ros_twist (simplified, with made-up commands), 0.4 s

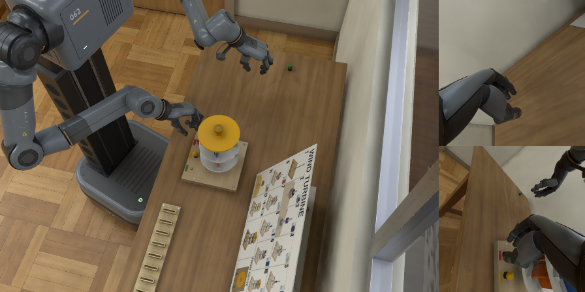R 370 23 73, 36 -8 -93, 32 95 4, 23, tips 17 27 124, 25 67 124, 6 66 125, -13 40 67. L 446 306 135, -2 9 -100, -90 -44 -3, 30, tips 17 -23 124, 26 -70 125, 6 -70 124, -13 -40 67. Base. Camera 904 -566 1337, -29 40 -87, 84 55 -2

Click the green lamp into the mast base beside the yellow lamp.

right_twist: {linear: {x: 0.046, y: -0.199, z: 0.068}, angular: {x: 0.10, y: 0.20, z: -0.64}}
right_gripper: {position: 0.023}
right_thumb: {thumb_x: 0.000, thumb_y: 0.000, thumb_z: 0.000}
right_index: {index_x: 0.000, index_y: 0.000, index_z: 0.000}
right_middle: {middle_x: 0.000, middle_y: 0.000, middle_z: 0.000}
right_ring: {ring_x: 0.000, ring_y: 0.000, ring_z: 0.000}
left_twist: {linear: {x: 0.058, y: 0.214, z: -0.091}, angular: {x: 0.35, y: 0.19, z: -0.10}}
left_gripper: {position: 0.030}
left_thumb: {thumb_x: 0.000, thumb_y: 0.000, thumb_z: 0.000}
left_index: {index_x: 0.000, index_y: 0.000, index_z: 0.000}
left_middle: {middle_x: 0.000, middle_y: 0.000, middle_z: 0.000}
left_ring: {ring_x: 0.000, ring_y: 0.000, ring_z: 0.000}
cmd_vel: {linear: {x: 0.000, y: 0.000}, angular: {z: 0.000}}
